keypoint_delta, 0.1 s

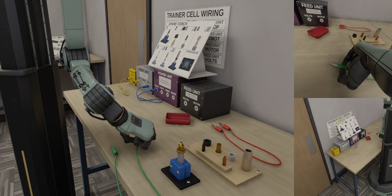R -34 412 716, -9 90 42, 100 8 3, 2, tips 22 39 129, 25 68 130, 8 53 77, -14 50 69. Base. Camera 430, 0 32 95, 100 1 0

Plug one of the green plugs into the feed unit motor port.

R501499500504498503495498502t501508497i501494497m500501499r500500499 B500500500
